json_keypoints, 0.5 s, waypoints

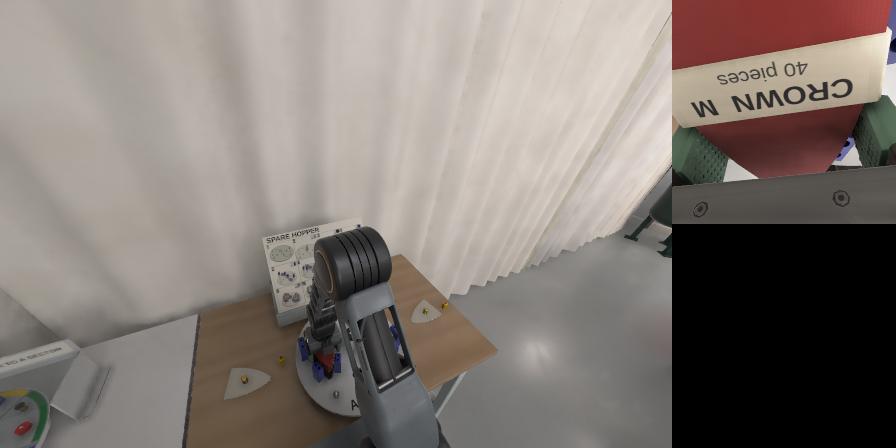R 398 17 912, -1 0 -100, -1 -100 0, 79. Base. Camera 23 132 1643, 78 -33 -54, -39 -92 0
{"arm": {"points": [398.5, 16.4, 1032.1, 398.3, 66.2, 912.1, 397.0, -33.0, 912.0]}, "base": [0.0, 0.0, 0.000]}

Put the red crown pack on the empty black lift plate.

{"arm": {"points": [398.9, 16.2, 1016.3, 398.7, 61.2, 896.3, 397.6, -28.5, 896.2]}, "base": [-0.1, 0.0, 0.000]}
